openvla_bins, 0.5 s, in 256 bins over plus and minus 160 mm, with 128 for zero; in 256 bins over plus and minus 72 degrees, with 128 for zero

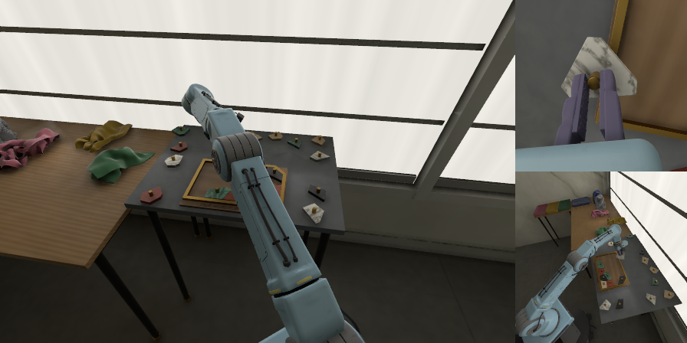R -111 -98 914, 39 64 66, 21 64 -74, 12. Base. Head -27 40. Camera 1445, 0 -77 -64

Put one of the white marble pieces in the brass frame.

174 152 99 128 203 191 28 128 128 128 128 128
